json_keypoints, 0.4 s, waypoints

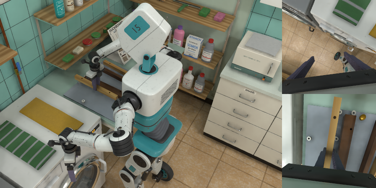R 495 -42 882, 1 0 -100, 4 -100 0, 24. L 150 517 947, -1 0 -100, 64 -77 -1, 128. Base. Camera -519 990 2254, 38 -60 -71, -82 -57 5
{"right": {"points": [494.2, -41.4, 1002.1, 494.1, -19.4, 882.1, 495.8, -63.8, 882.2]}, "left": {"points": [150.2, 516.9, 1067.2, 197.2, 460.8, 946.7, 101.9, 574.0, 947.6]}, "base": [0.0, 0.0, 0.000]}

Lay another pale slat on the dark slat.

{"right": {"points": [470.3, -141.4, 1121.2, 472.7, -131.9, 1001.2, 468.0, -151.5, 1001.2]}, "left": {"points": [150.0, 516.8, 1066.9, 197.1, 460.7, 946.5, 101.8, 573.9, 947.4]}, "base": [-0.1, 0.0, 0.000]}
